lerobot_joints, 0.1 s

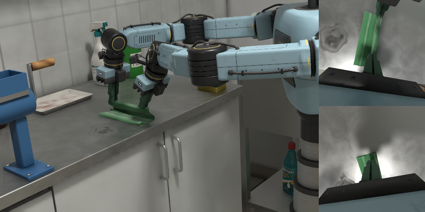R joints 84 38 -82 65 74 -89 -107, 596 -332 52, 13 -12 -98, -73 -69 -1, 2. L joints 87 -15 -94 62 71 -61 35, 494 -228 52, 35 -36 -86, -73 -69 -1, 2. Torso joints 254. Camera 480 1250 527, -2 -95 -31, -100 5 -8
{"right_j1.pos": 84.2, "right_j2.pos": 37.9, "right_j3.pos": -82.1, "right_j4.pos": 65.2, "right_j5.pos": 74.4, "right_j6.pos": -88.8, "right_j7.pos": -106.7, "right_grip.pos": 2, "left_j1.pos": 86.7, "left_j2.pos": -14.5, "left_j3.pos": -93.5, "left_j4.pos": 62.0, "left_j5.pos": 71.2, "left_j6.pos": -60.6, "left_j7.pos": 35.2, "left_grip.pos": 2, "t1.pos": 254.1}

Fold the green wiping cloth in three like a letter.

{"right_j1.pos": 83.2, "right_j2.pos": 33.6, "right_j3.pos": -82.3, "right_j4.pos": 59.7, "right_j5.pos": 73.4, "right_j6.pos": -86.9, "right_j7.pos": -107.5, "right_grip.pos": 0, "left_j1.pos": 84.9, "left_j2.pos": -12.6, "left_j3.pos": -94.0, "left_j4.pos": 61.3, "left_j5.pos": 70.7, "left_j6.pos": -59.0, "left_j7.pos": 32.9, "left_grip.pos": 0, "t1.pos": 254.0}
